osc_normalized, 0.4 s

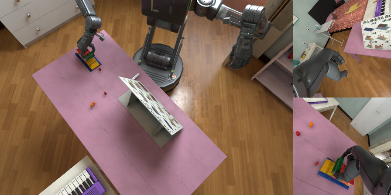R 436 -377 128, 0 1 -100, 87 -49 0, 39, tips 16 10 124, 16 82 125, 6 45 63, -10 43 56, -22 42 51. L 390 428 408, 0 0 -100, -97 -25 0, 26, tips 15 -26 124, 21 -67 126, 4 -67 125, -12 -68 122, -28 -70 109. Base. Camera 1014 186 1223, -35 -9 -93, -32 95 3

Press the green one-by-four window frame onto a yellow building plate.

[0.006, -0.011, -0.035, 0.000, 0.000, 0.000, 0.51, -0.007, -0.001, 0.000, 0.000, 0.000, 0.000, 0.000, 0.000, 0.000, 0.000, 0.000, 0.000, 0.000, 0.000, 0.000, 0.000, 0.000, 0.000, 0.000, 0.000, 0.000, 0.46, 0.000, 0.000, 0.000, 0.000, 0.000, 0.000, 0.000, 0.000, 0.000, 0.000, 0.000, 0.000, 0.000, 0.000, 0.000, 0.000, 0.000, 0.000]
